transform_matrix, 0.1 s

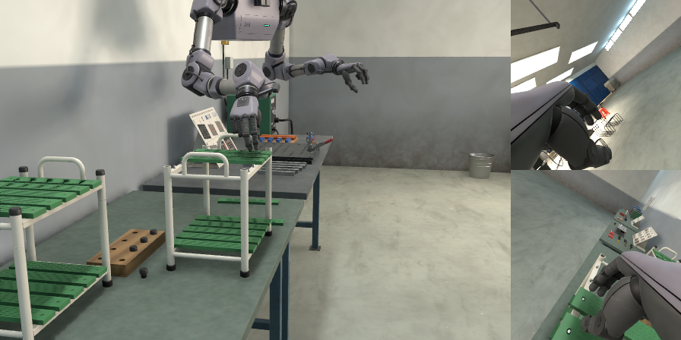R 530 -570 313, 17 1 -98, 46 -88 7, 40, tips 14 19 124, 23 73 128, 5 74 127, -11 40 64, -27 38 58. L 394 281 431, 62 -11 -78, -74 24 -63, 43, tips 15 -18 124, 23 -76 126, 5 -75 126, -11 -40 66, -27 -38 60. Base. Camera 1444 -1697 556, -62 76 -21, 78 63 0
right matrix: 0.870 0.462 0.173 0.530 0.468 -0.884 0.009 -0.570 0.157 0.073 -0.985 0.313; gripper: 0.040; thumb: 0.014 0.019 0.124; index: 0.023 0.073 0.128; middle: 0.005 0.074 0.127; ring: -0.011 0.040 0.064; little: -0.027 0.038 0.058
left matrix: -0.255 -0.741 0.621 0.394 -0.965 0.238 -0.113 0.281 -0.064 -0.628 -0.776 0.431; gripper: 0.043; thumb: 0.015 -0.018 0.124; index: 0.023 -0.076 0.126; middle: 0.005 -0.075 0.126; ring: -0.011 -0.040 0.066; little: -0.027 -0.038 0.060
base: 0.000 0.000 0.000

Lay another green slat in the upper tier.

right matrix: 0.857 0.448 0.253 0.564 0.455 -0.890 0.037 -0.530 0.241 0.083 -0.967 0.311; gripper: 0.053; thumb: 0.014 0.012 0.123; index: 0.024 0.080 0.126; middle: 0.005 0.080 0.126; ring: -0.011 0.040 0.066; little: -0.027 0.038 0.060
left matrix: -0.257 -0.741 0.620 0.394 -0.964 0.238 -0.114 0.281 -0.063 -0.628 -0.776 0.431; ring: -0.012 -0.040 0.065; little: -0.027 -0.038 0.059
